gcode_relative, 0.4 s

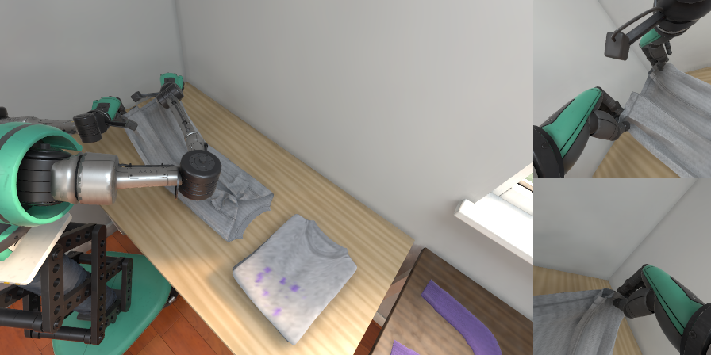R 588 -258 231, 45 14 -88, 83 29 47, 0, tips 17 38 124, 22 51 126, 4 48 125, -12 47 122, -28 48 109. L 427 -144 228, 46 9 -88, -86 -17 -47, 0, tips 15 -37 125, 22 -53 126, 1 -52 127, -13 -47 122, -28 -49 109. Base. Camera -252 -624 887, 61 -4 -79, 8 -99 11

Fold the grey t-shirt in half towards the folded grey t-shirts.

T1 G91 G1 X-2.5 Y-2.5 Z2.2 A0.2 B-0.3 C0.0 S0.4
T2 G91 G1 X-2.3 Y-2.8 Z2.3 A-0.1 B-0.4 C-0.2 S0.0
